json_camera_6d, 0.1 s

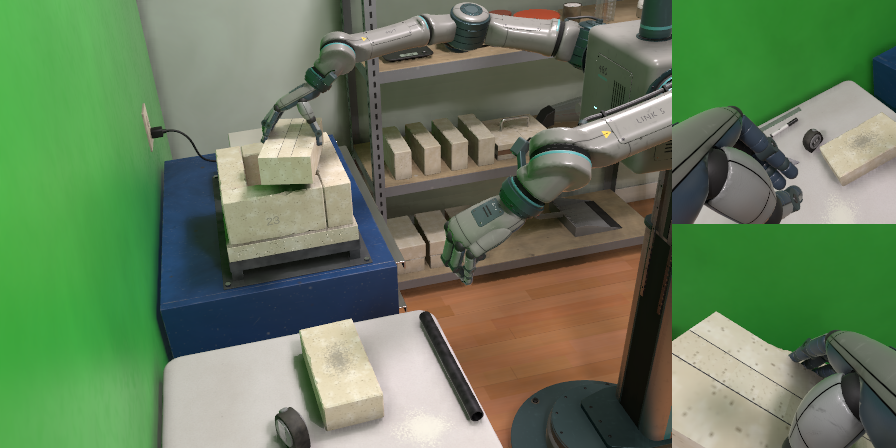R -102 -191 1575, 0 95 32, -100 -2 7, 93, tips 15 -15 120, 21 110 116, 4 109 121, -13 112 116, -28 103 98. L 197 57 1052, 3 69 72, 97 -18 14, 5, tips 15 -38 122, 21 -58 122, 4 -57 123, -12 -58 120, -28 -60 108. Camera 997, -8 -85 -52
{"right": {"position": [-0.102, -0.191, 1.575], "rotation": [-0.075, 0.323, -0.943, -0.997, -0.021, 0.072], "gripper": 0.093, "thumb": [0.015, -0.015, 0.120], "index": [0.021, 0.110, 0.116], "middle": [0.004, 0.109, 0.121], "ring": [-0.013, 0.112, 0.116], "little": [-0.028, 0.103, 0.098]}, "left": {"position": [0.197, 0.057, 1.052], "rotation": [-0.232, -0.699, 0.677, 0.972, -0.185, 0.143], "gripper": 0.005, "thumb": [0.015, -0.038, 0.122], "index": [0.021, -0.058, 0.122], "middle": [0.004, -0.057, 0.123], "ring": [-0.012, -0.058, 0.120], "little": [-0.028, -0.060, 0.108]}}

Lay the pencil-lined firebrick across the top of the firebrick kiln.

{"right": {"position": [-0.124, -0.207, 1.612], "rotation": [-0.076, 0.325, -0.943, -0.997, -0.027, 0.071], "gripper": 0.093, "thumb": [0.013, 0.026, 0.122], "index": [0.022, 0.082, 0.122], "middle": [0.004, 0.090, 0.123], "ring": [-0.013, 0.103, 0.119], "little": [-0.029, 0.100, 0.100]}, "left": {"position": [0.198, 0.057, 1.051], "rotation": [-0.232, -0.699, 0.676, 0.972, -0.184, 0.143], "gripper": 0.005, "thumb": [0.015, -0.038, 0.122], "index": [0.021, -0.058, 0.122], "middle": [0.004, -0.058, 0.123], "ring": [-0.012, -0.058, 0.120], "little": [-0.028, -0.060, 0.107]}}
